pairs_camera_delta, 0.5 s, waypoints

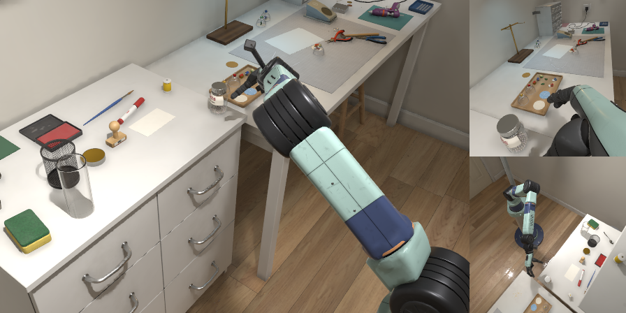R 30 -201 1379, -61 30 74, 52 -55 65, 96, tips 15 -12 123, 23 106 124, 6 106 125, -10 40 66, -21 39 60. Camera 1662, 5 -77 -64

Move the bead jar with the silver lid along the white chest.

position x=-78 y=+25 z=+101 rotation rx=+1.4 ry=+0.1 rz=+6.5 thumb thumb_x=+0 thumb_y=+0 thumb_z=+0 index index_x=-1 index_y=+0 index_z=+0 middle middle_x=+0 middle_y=+0 middle_z=+0 ring ring_x=+0 ring_y=+0 ring_z=+0 little little_x=+1 little_y=-1 little_z=+0
